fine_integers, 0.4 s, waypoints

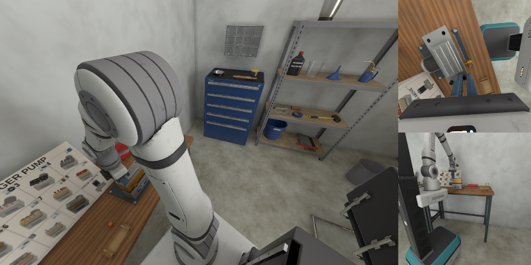R 424 54 960, 0 0 -100, -100 -2 0, 9. Base. Head -51 40. Camera -23 84 1496, 48 -59 -64, -77 -63 0
42428,5365,95970,22346,-22005,-7,865,0,0,0,-8860,7006

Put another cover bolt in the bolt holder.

42535,5375,96003,28133,-13998,-29,0,-23,2,0,-8861,7006
